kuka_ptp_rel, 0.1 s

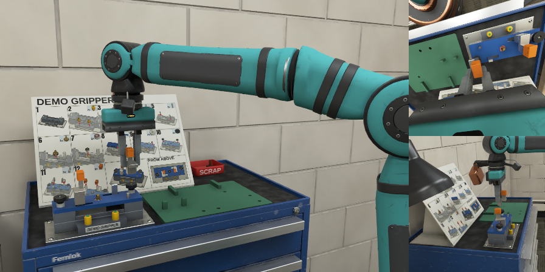R joints -27 1 85 0 95 38, 594 271 125, 0 -1 -100, 19 98 -1, 19. Camera -133 594 323, 79 -58 -18, -59 -81 1

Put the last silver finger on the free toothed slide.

PTP_REL {A1 -0.52, A2 0.47, A3 -0.10, A4 0.00, A5 -0.39, A6 0.53}
GRIP(0.0)
